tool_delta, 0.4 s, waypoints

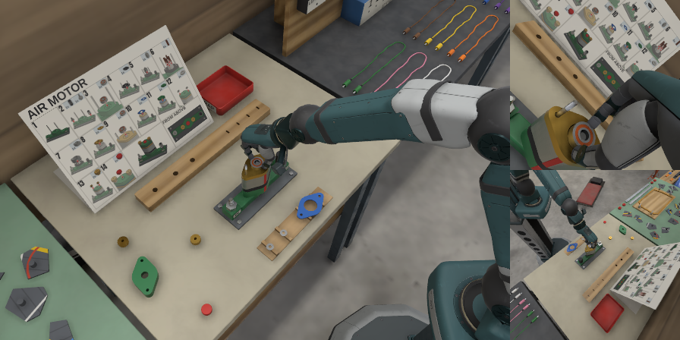R 6 828 615, 0 100 5, -79 -3 61, 16, tips 15 24 124, 15 65 126, 7 44 66. Base. Camera 964, 0 82 58, 100 0 0

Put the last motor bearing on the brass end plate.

R502500504501498497485t501506499i501493498m500500500 B500500500
